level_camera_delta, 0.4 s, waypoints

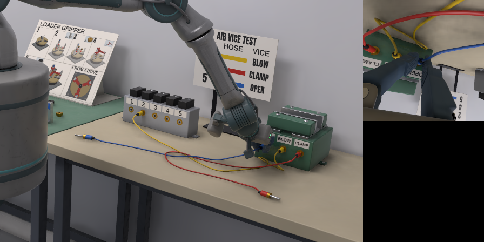R 288 556 1647, 38 59 71, -88 0 47, 12. Camera 607, 3 29 96, 100 -9 0

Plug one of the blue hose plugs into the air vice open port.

R506496520500500500488
